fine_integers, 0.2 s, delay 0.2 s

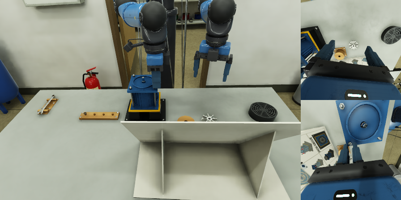R 511 -28 174, 0 0 -100, -100 1 0, 15. L 460 171 169, 0 0 -100, 34 94 0, 94. Camera 1042 -4 525, -78 -7 -63, -5 100 -6
51143,-2756,17417,22045,-22368,-85,1499,45963,17107,16903,-5382,-30947,16,9400

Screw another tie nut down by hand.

50804,-2759,17362,26120,-17496,-35,1499,45961,17102,16906,-5383,-30947,15,9400
